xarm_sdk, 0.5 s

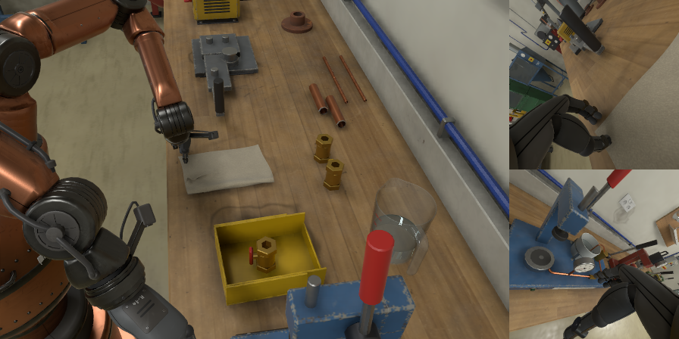R 613 3 277, 0 0 -100, 100 0 0, 81, tips 13 -10 103, 18 89 104, 3 90 105, -11 90 102. L 154 485 13, 2 -2 -100, 75 -66 3, 28, tips 12 -19 104, 20 -60 106, 5 -60 105, -8 -34 56. Camera 844 -148 827, -43 59 -69, 80 59 1
right.set_servo_cartesian([613.0, 2.7, 276.8, -180.0, 0.0, 90.0])
right.set_gripper_position(850)
right.move_thumb(12.5, -10.3, 103.3)
right.move_index(17.8, 89.0, 104.3)
right.move_middle(3.3, 89.6, 105.3)
right.move_ring(-10.6, 89.9, 102.2)
left.set_servo_cartesian([154.2, 484.6, 13.4, 178.4, -0.3, 48.6])
left.set_gripper_position(294)
left.move_thumb(12.2, -19.3, 104.5)
left.move_index(20.2, -59.8, 105.8)
left.move_middle(5.4, -59.9, 105.3)
left.move_ring(-8.4, -33.6, 55.6)

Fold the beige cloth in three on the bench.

right.set_servo_cartesian([613.1, 2.7, 276.7, -180.0, 0.0, 90.0])
left.set_servo_cartesian([154.8, 484.3, 8.8, 178.4, -0.3, 48.6])
left.set_gripper_position(293)
left.move_thumb(12.3, -19.1, 104.5)
left.move_index(20.1, -59.4, 104.5)
left.move_middle(5.4, -59.2, 105.3)
left.move_ring(-8.4, -33.7, 55.4)
